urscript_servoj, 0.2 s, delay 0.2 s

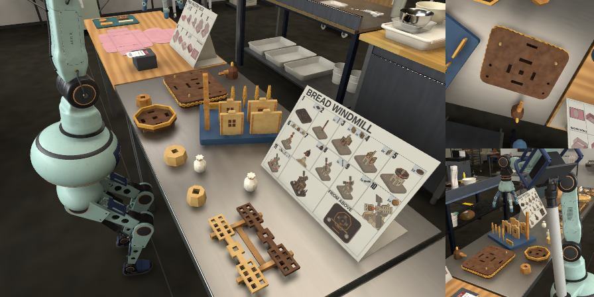R joints -27 -8 79 -4 100 -64, 318 137 392, 0 0 -100, 0 100 0, 142, tips 0 -82 147, 71 41 147, -71 41 147. Torso joints 230. Base. Camera 230 -1127 690, 19 77 -61, 97 -24 0
servoj([-0.4715, -0.1388, 1.3824, -0.0778, 1.7461, -1.1187])
rq_move(0)
set_thumb([0.000, -0.082, 0.147])
set_index([0.071, 0.041, 0.147])
set_middle([-0.071, 0.041, 0.147])
set_torso([0.230])
set_base([0.000, 0.000, 0.0000])

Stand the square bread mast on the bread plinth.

servoj([-0.3939, -0.1616, 1.4148, -0.0653, 1.7311, -1.1792])
rq_move(29)
set_thumb([0.000, -0.070, 0.147])
set_index([0.061, 0.035, 0.147])
set_middle([-0.061, 0.035, 0.147])
set_base([0.000, 0.000, 0.0001])
